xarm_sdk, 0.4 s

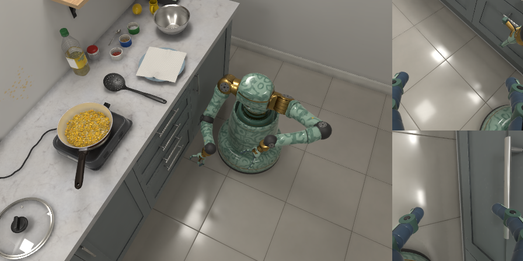R 501 -189 468, 27 -45 -85, 0 -89 46, 59, tips 0 -36 96, 0 35 97. L 480 100 701, 49 -49 -72, -71 -71 0, 83, tips 0 48 97, 0 -48 97. Camera 1258 266 2193, -47 -27 -84, -45 89 -3
right.set_servo_cartesian([501.1, -188.5, 467.8, 151.4, -14.1, 7.4])
right.set_gripper_position(607)
right.move_thumb(0.0, -35.6, 96.3)
right.move_index(0.0, 34.8, 96.5)
left.set_servo_cartesian([479.8, 100.1, 700.7, -179.9, -44.0, -45.0])
left.set_gripper_position(850)
left.move_thumb(0.0, 48.2, 96.5)
left.move_index(0.0, -47.9, 96.5)

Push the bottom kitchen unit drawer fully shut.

finish()
